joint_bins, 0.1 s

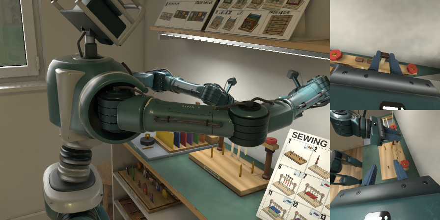R joints 90 43 -81 62 137 -84 -76, 563 -185 300, -7 79 -60, 99 10 1, 47. L joints 81 9 -87 88 19 -86 85, 617 -13 243, 88 9 -47, 9 -100 -1, 25. Torso joints 447. Base. Camera -128 -950 615, 37 88 -30, 92 -38 2

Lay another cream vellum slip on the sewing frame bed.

128 128 128 128 128 128 128 109 127 128 123 127 127 131 132 0 128 128 128 128
